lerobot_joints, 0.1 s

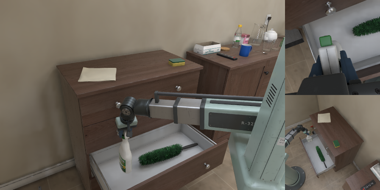R joints -82 81 78 83 -16 -68 51, 202 692 696, 28 20 -94, 58 -82 0, 33. Camera -583 432 1355, 86 19 -47, 23 -97 3
{"j1.pos": -82.1, "j2.pos": 81.3, "j3.pos": 78.2, "j4.pos": 83.1, "j5.pos": -15.7, "j6.pos": -67.7, "j7.pos": 51.0, "grip.pos": 35}

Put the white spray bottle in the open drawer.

{"j1.pos": -82.1, "j2.pos": 77.2, "j3.pos": 83.2, "j4.pos": 88.0, "j5.pos": -16.1, "j6.pos": -64.0, "j7.pos": 52.1, "grip.pos": 0}
